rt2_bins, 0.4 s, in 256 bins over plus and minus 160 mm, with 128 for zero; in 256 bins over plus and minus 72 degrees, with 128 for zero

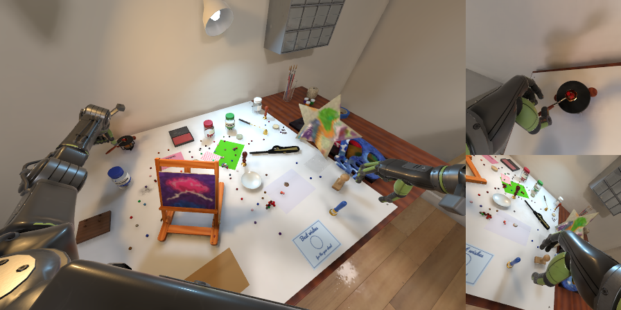R 402 -351 184, 6 1 -100, 82 57 6, 56, tips 15 11 124, 24 80 125, 6 83 125, -10 40 66, -21 39 60. L 527 681 75, -1 1 -100, -22 -98 0, 9, tips 18 -30 107, 18 -64 108, 6 -43 74, -10 -40 66, -21 -39 59. Base. Head 10 48. Camera 99 14 592, 66 12 -74, 17 -98 0

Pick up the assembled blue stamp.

0 121 148 86 126 133 149 172 128 136 128 128 123 128 128 121 128 128 128 128 128 128 128 128 128 128 128 128 128 231 128 128 128 128 128 128 128 128 128 128 128 128 128 128 128 128 128 128 128 128
